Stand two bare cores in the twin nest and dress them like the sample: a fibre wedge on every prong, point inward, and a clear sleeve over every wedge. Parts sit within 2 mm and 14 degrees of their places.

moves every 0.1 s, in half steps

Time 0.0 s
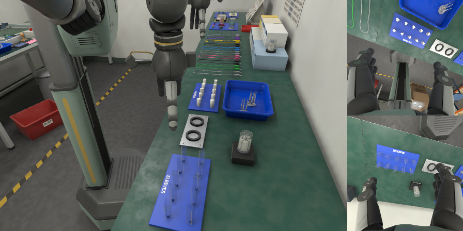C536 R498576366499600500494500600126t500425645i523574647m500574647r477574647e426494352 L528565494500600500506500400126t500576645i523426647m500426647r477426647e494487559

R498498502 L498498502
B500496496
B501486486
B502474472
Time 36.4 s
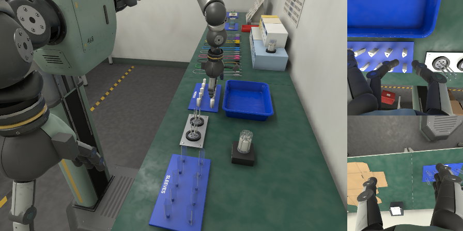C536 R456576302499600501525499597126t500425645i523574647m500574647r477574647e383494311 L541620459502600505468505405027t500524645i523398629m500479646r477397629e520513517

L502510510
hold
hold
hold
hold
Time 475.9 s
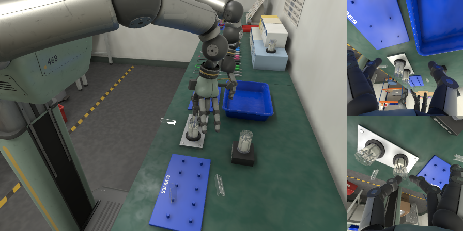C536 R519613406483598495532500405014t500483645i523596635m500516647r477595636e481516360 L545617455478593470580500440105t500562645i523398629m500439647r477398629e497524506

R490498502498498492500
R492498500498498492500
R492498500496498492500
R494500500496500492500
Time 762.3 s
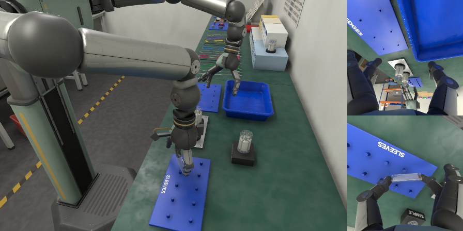C536 R505630368495600496474503597059t500462645i523587641m500539646r477587641e451528335 L550618461478593470580500440105t500562645i523398629m500439647r477398629e499529513

R498498500496530500500e508500512
R498498500498532500500e508492512 Le502500490
R498496502498532500500e510488514
R500496502498532500500
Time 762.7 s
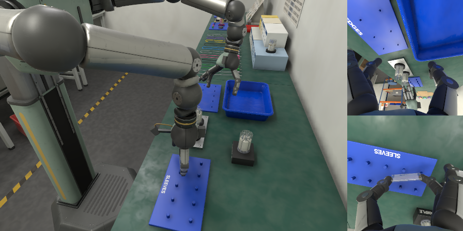C536 R505630368494600495498505600059t500462645i523587641m500539646r477587641e452526336 L550617461478593470580500440105t500562645i523398629m500439647r477398629e499528513

R500500500498532500500
R500500498498530500500
R498498500498530500500e508496514
R498496504496532500500e513486520
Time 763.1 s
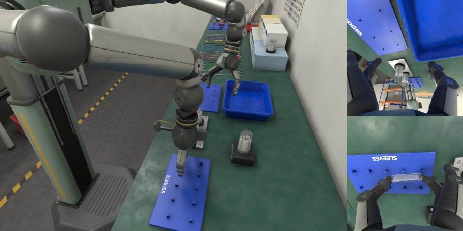C536 R505631368492600495524507597059t500462645i523587641m500539646r477587641e453527338 L550618461478593470580500440105t500562645i523398629m500439647r477398629e499529513

R500496508496532500500
R502498510496532500500
R500502508496530500500
R502498508496530500500e513498520
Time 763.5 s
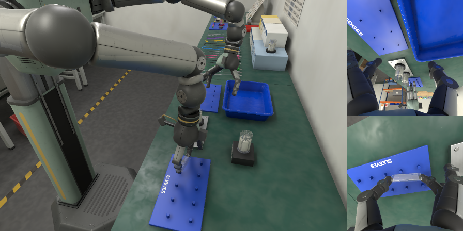C536 R506630369491599494544509589059t500462645i523587641m500539646r477587641e454527340 L550618461478593470580500440105t500562645i523398629m500439647r477398629e499529513

R500498508496530500500e515490523
R500496510496532500500
R500498510496532500500
R498502508496530500500
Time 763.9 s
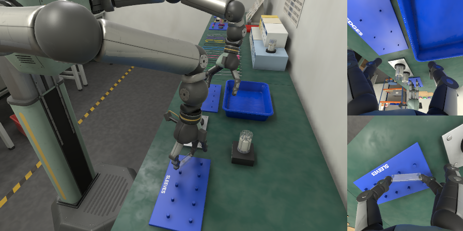C536 R506630371489599493566512574059t500462645i523587641m500539646r477587641e457526343 L550618461478593470580500440105t500562645i523398629m500439647r477398629e499529513

R500500506496530500500
R500500508496532500500e513498520
R498500510494532500500e515488523
R500498512494530498500
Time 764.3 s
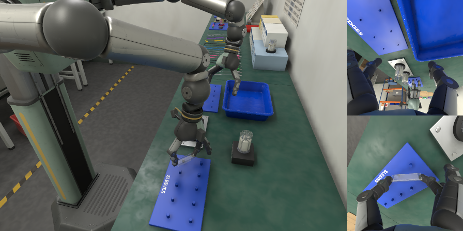C536 R507631373487599493582515555059t500462645i523587641m500539646r477587641e458525346 L550618461478593470580500440105t500562645i523398629m500439647r477398629e499528513

R500500512494530498500
R500500514494530500500
R500500514494532500500e513502524
R499500514496532498500e511494526
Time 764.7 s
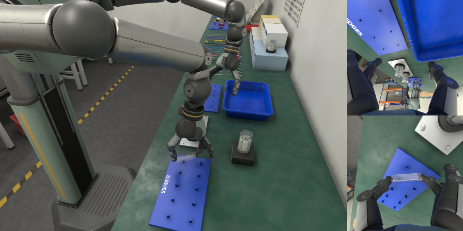C536 R507631376485599491593517534059t500462645i523587641m500539646r477587641e460526350 L550618461478593470580500440105t500562645i523398629m500439647r477398629e499528513

R499500514496530498500
R500502512496526500500
R500506510496522500500
R498508508496518500500
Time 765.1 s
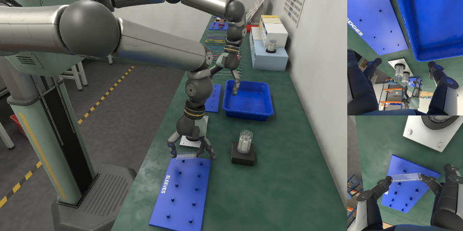C536 R508632378484598491597517515059t500462645i523587641m500539646r477587641e462527353 L550618461478593470580500440105t500562645i523398629m500439647r477398629e499529513

R498506506498512498500
R498502504498506498500
hold
hold
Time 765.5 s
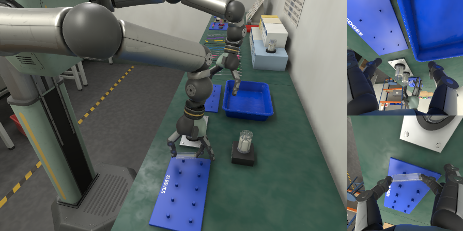C536 R508633379484598491598517511059t500462645i523587641m500539646r477587641e462528353 L550618461478593470580500440105t500562645i523398629m500439647r477398629e499529513

R498498498
hold
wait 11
R498500498502502502500
R498500498506502502500
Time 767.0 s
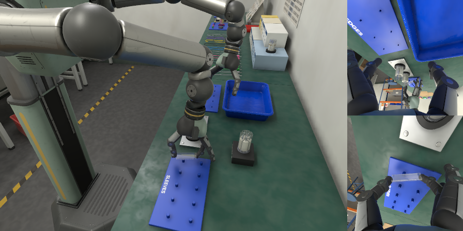C536 R508633379483598492598517510059t500462645i523587641m500539646r477587641e462529353 L550618461478593470580500440105t500562645i523398629m500439647r477398629e499529513

R498502498508502502500
R498502498508504502500
R500502498510504502500
R502502498510504502500
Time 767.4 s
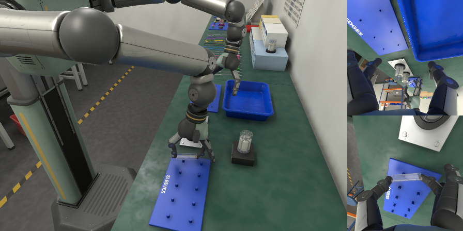C536 R508634379482598498598518509059t500462645i523587641m500539646r477587641e461530351 L550618461478593470580500440105t500562645i523398629m500439647r477398629e499529513

R500502498508502502500
R498502498506502502500
hold
hold
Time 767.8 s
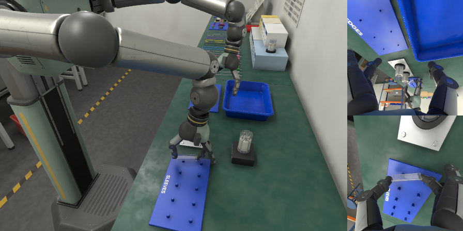C536 R508634378481598503598519508059t500462645i523587641m500539646r477587641e461531350 L550618461478593470580500440105t500562645i523398629m500439647r477398629e499529513

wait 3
R498498502
hold
R498500502
hold
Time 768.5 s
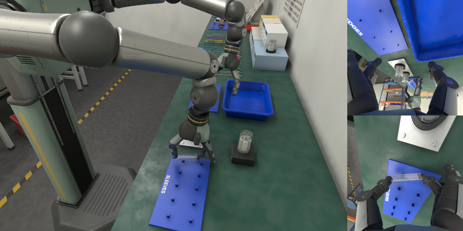C536 R509634379481598503598519508059t500462645i523587641m500539646r477587641e461531351 L550618461478593470580500440105t500562645i523398629m500439647r477398629e499529513

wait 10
Rt500502500m500497500
Rt500499500m500499500
Rm500501500
Rt500499500
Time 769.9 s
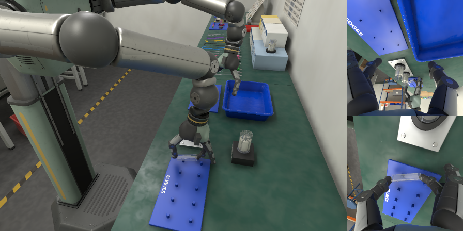C536 R509635379481598503598519508061t500461645i523587641m500540646r477587641e461531351 L550618461478593470580500440105t500562645i523398629m500439647r477398629e499529513

Rt500499500m500501500
Rm500501500
Rt500494500i500501499m500505500r500501499
Rt500491500i500508495m500509500r500508495
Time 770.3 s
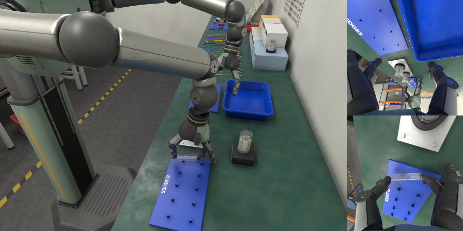C536 R509635379481598503598519508066t500458645i523587640m500543646r477587641e461531351 L550618461478593470580500440105t500562645i523398629m500439647r477398629e499529513

Rt500492500i500511493m500506500r500512492
Rt500495500i500511493m500502500r500512492
Ri500508493r500509493
Ri500505495
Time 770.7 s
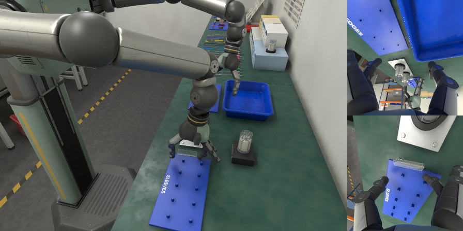C536 R509635379481598503598519508076t500453645i523599632m500547647r477600631e461531351 L550618461478593470580500440105t500562645i523398629m500439647r477398629e499529513

Ri500503497
Ri500502498r500502498
hold
hold
Ri500505495r500502498
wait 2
R498496500500502498500
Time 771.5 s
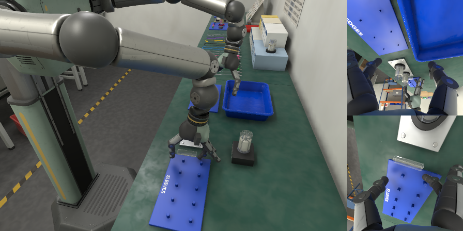C536 R509635379481598503598519508076t500452645i523598633m500547647r477601631e461531351 L550618461478593470580500440105t500562645i523398629m500439647r477398629e499529513

R498492500502502494500
R496488500502504490500
R496486502502508488500
R496490510502514488500
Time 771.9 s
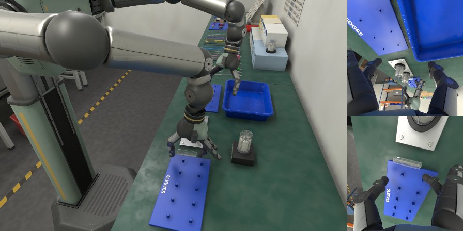C536 R509632379489599505599511503076t500452645i523598633m500547647r477601631e458530345 L550618461478593470580500440105t500562645i523398629m500439647r477398629e499529513

R497494516502518488500e487498480
R497496518502520488500
R497492516503522486500
R499494516504520488500
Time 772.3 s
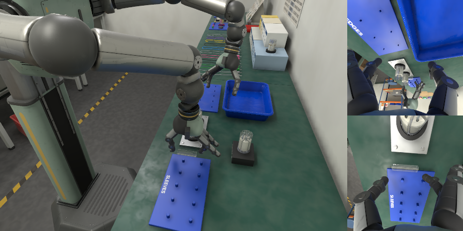C536 R509631383499600507599502488076t500452645i523598633m500547647r477601631e454530340 L550618461478593470580500440105t500562645i523398629m500439647r477398629e499529513

R499500514502516494500
R499502516500512496500
R500504514500510498500
R498504512502510498500
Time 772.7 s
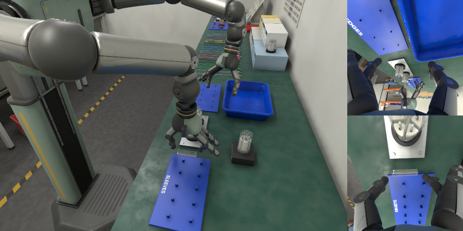C536 R509632386502600508598499478076t500452645i523598633m500547647r477601631e454531339 L550618461478593470580500440105t500562645i523398629m500439647r477398629e499529513

R498502508
R498500504500502498500
hold
hold
hold
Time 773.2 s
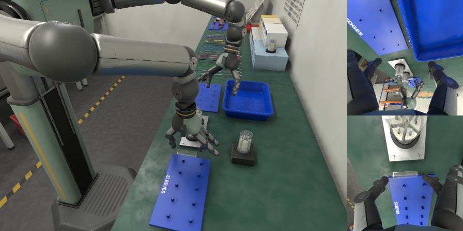C536 R509633387504600508597498477076t500452645i523598633m500547647r477601631e454532339 L550618461478593470580500440105t500562645i523398629m500439647r477398629e499529513

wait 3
R498500500t500501500m500498500r500502498
R498504500t500504500i500503498m500492500r500499500
R498510500t500501500i500505496m500498500r500502498
R498514498m500501500r500504496
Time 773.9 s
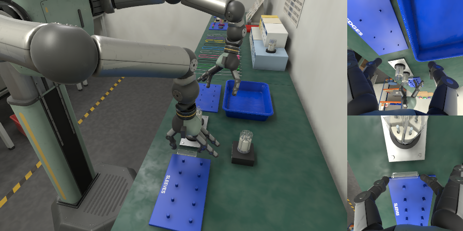C536 R509634387504600508597498477070t500454645i523601631m500542647r477598633e454533339 L550618461478593470580500440105t500562645i523398629m500439647r477398629e499529513

R498514498m500503500r500503498
R496512498r500503498
R496510500r500504497
R498508500r500502498
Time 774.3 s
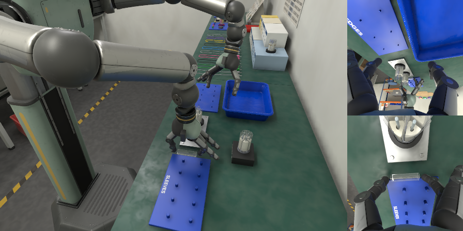C536 R509637387504600508597498477073t500454645i523601630m500545647r477601631e454535339 L550618461478593470580500440105t500562645i523398629m500439647r477398629e499529513

R500506500
R498506500
R498506500
R498504500
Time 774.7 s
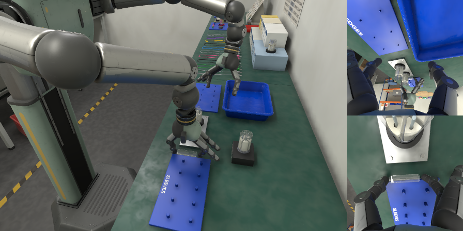C536 R509639387504600508597498477073t500454645i523601630m500545647r477602629e455536340 L550618461478593470580500440105t500562645i523398629m500439647r477398629e499529513

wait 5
Rt500503500m500496500
Rt500505500m500495500
Rm500495500
Rt500505500m500495500
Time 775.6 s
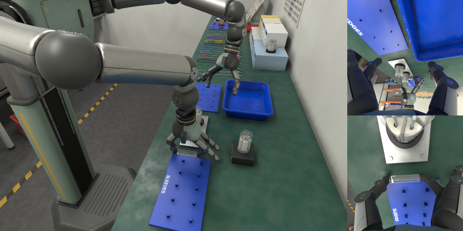C536 R509639387504600508597498477067t500456645i523601630m500541647r477602629e455536340 L550618461478593470580500440105t500562645i523398629m500439647r477398629e499529513

Rt500505500m500495500
Rt500505500m500495500
Rt500505500m500495500
Rt500501500m500498500
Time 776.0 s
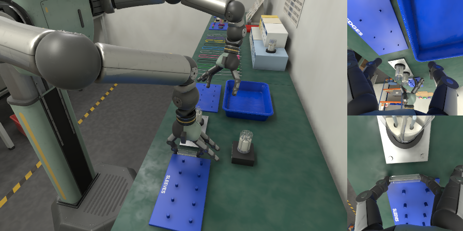C536 R509639387504600508597498477059t500460645i523601630m500537647r477602629e455536340 L550618461478593470580500440105t500562645i523398629m500439647r477398629e499529513

Rt500504500i500499501m500493499r500497503
Ri500496503r500494505
Rt500505499i500495504m500492499
Ri500495504r500494505
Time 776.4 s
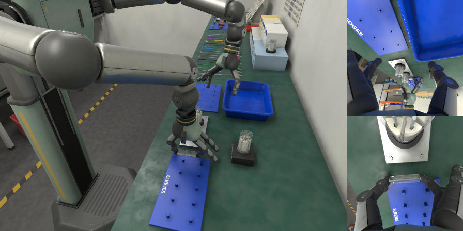C536 R509639387504600508597498477058t500460645i523597634m500536646r477597634e455536340 L550618461478593470580500440105t500562645i523398629m500439647r477398629e499529513

Ri500494505r500494505
Ri500494505r500494504
Ri500496503r500498501
Ri500500499
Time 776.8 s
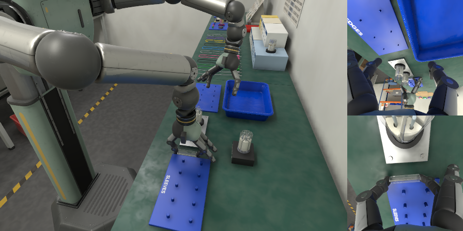C536 R509639387504600508597498477058t500460645i523592638m500536646r477592638e455536340 L550618461478593470580500440105t500562645i523398629m500439647r477398629e499529513

Ri500501499r500497501
hold
Rr500495503
hold
R498496500
R498494500
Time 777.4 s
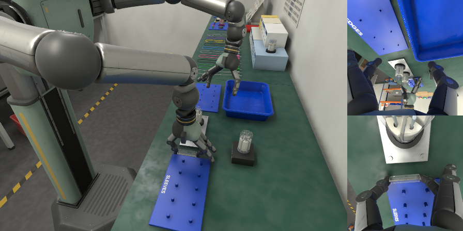C536 R509639387504600508597498477058t500460645i523590639m500536646r477587640e455536340 L550618461478593470580500440105t500562645i523398629m500439647r477398629e499529513

R498492500
R498490500
R498486500502502500500
R500484500504502500500
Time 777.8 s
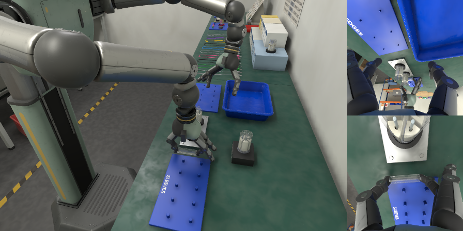C536 R509637387504600508597498476058t500460645i523590639m500536646r477587640e454535339 L550618461478593470580500440105t500562645i523398629m500439647r477398629e499529513

R500482500506500498500
R498482496508500498500
R498484490510500498500
R499486484514500496500
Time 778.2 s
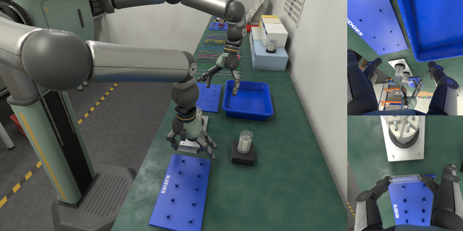C536 R509634386505599514597498476058t500460645i523590639m500536646r477587640e451534335 L550618461478593470580500440105t500562645i523398629m500439647r477398629e499529513

R499486480516500495500
R497490478516500495500
R497494478514500496500
R497498478512500496500
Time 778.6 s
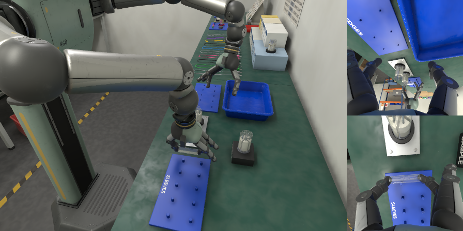C536 R510632381508596525597498476058t500460645i523590639m500536646r477587640e444535328 L550618461478593470580500440105t500562645i523398629m500439647r477398629e499529513

R497498478512500498500e481502483
R497498476512502498500
R499498476512502496500
R499498476512500496500
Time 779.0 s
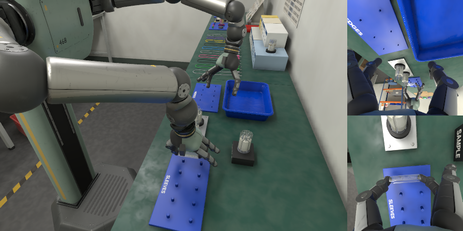C536 R510632377511594533597498475058t500460645i523590639m500536646r477587640e439536323 L550618461478593470580500440105t500562645i523398629m500439647r477398629e499529513

R497496478512500498500
R497498480512500498500
R497500478512500496500
R499498478512502496500
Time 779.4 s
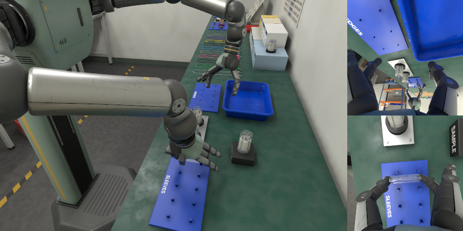C536 R510631372513590542597498475058t500460645i523590639m500536646r477587640e434538319 L550618461478593470580500440105t500562645i523398629m500439647r477398629e499529513

R497498480510502498500
R497500482510500498500
R499502482510500498500
R499502482510500498500
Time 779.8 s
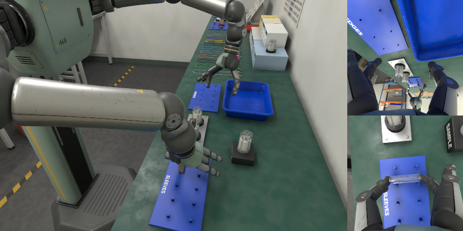C536 R510632367515586548597498474058t500460645i523590639m500536646r477587640e431540317 L550618461478593470580500440105t500562645i523398629m500439647r477398629e499529513

R497502482510500498500
R497504484508500498500
R498504488506500498500
R498504492
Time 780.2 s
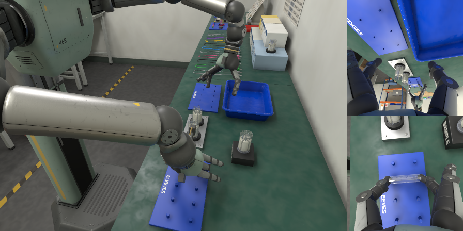C536 R510633364516583554597498474058t500460645i523590639m500536646r477587640e429542316 L550618461478593470580500440105t500562645i523398629m500439647r477398629e499529513

R498504494502500500500
hold
R498500500
hold
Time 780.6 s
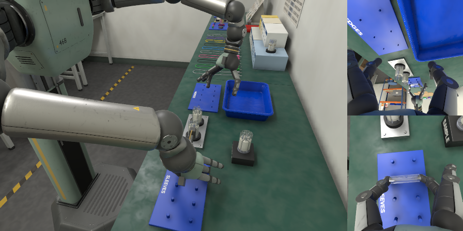C536 R510634363516582555597499474058t500460645i523590639m500536646r477587640e428542316 L550618461478593470580500440105t500562645i523398629m500439647r477398629e499529513

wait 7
R498498502
hold
hold
hold
hold
R498498502
hold
hold
hold
R498500502
R496502504
R496504504
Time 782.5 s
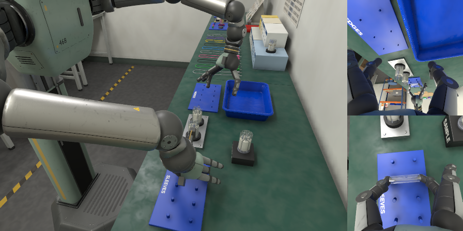C536 R510634363516582555597499474058t500460645i523590639m500536646r477587640e428543316 L550618461478593470580500440105t500562645i523398629m500439647r477398629e499529513

R498506502
hold
R498502502
hold
